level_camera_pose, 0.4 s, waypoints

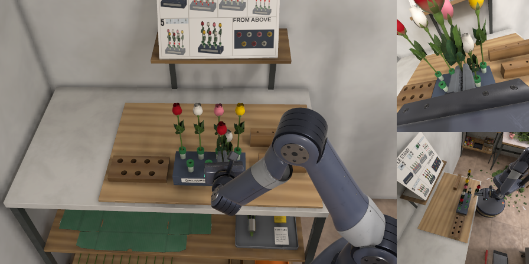R 25 1004 865, -2 29 96, 100 0 2, 4. Base. Camera 2014, -3 72 69, 100 5 0
R506751466498529596600500502004 B500500500

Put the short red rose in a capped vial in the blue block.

R495750475498529596600500503000
